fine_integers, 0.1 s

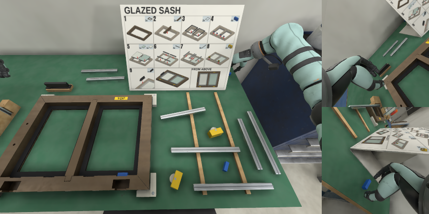R 660 -340 29, 26 -5 -96, 17 99 0, 27, tips 13 12 104, 13 67 105, 6 36 62. L 437 400 200, 0 -1 -100, -100 1 0, 20, tips 13 -23 105, 18 -56 105, 4 -55 106. Base. Camera 184 -2 430, 56 -2 -83, -3 -100 1
65950,-33983,2867,2473,28649,-357,2673,1257,1224,10436,1260,6671,10491,553,3642,6244,43680,39959,19968,22129,-22268,115,1987,1282,-2305,10453,1764,-5561,10506,371,-5544,10554,0,0,0

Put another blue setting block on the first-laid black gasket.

65767,-34072,1700,2352,28756,-352,2446,1257,1524,10436,1260,6471,10491,556,3650,6181,43690,39969,19969,22129,-22267,107,2027,1280,-2316,10453,1734,-5612,10496,372,-5563,10561,14,-12,-1
